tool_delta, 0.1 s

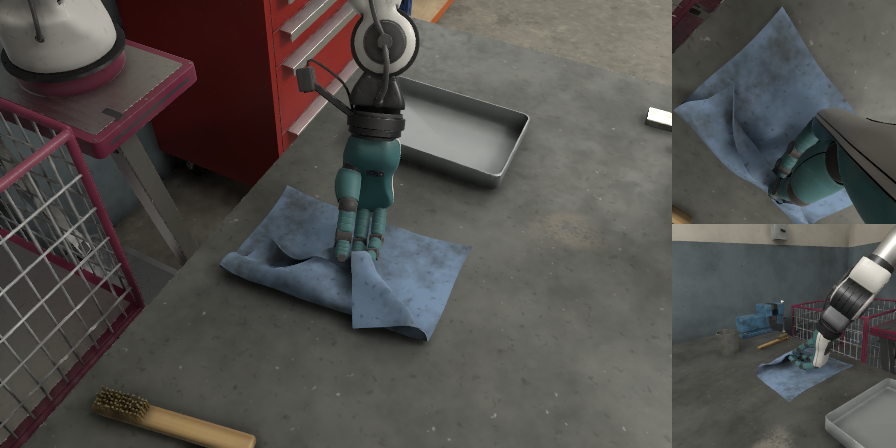R 9 530 424, -17 31 -93, 6 95 31, 0, tips 17 39 125, 22 51 126, 4 53 126, -13 47 121. Camera 578, 0 75 66, 100 0 0

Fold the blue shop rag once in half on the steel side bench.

R498498496504494498500t502536482i496480490m501489494r500500500
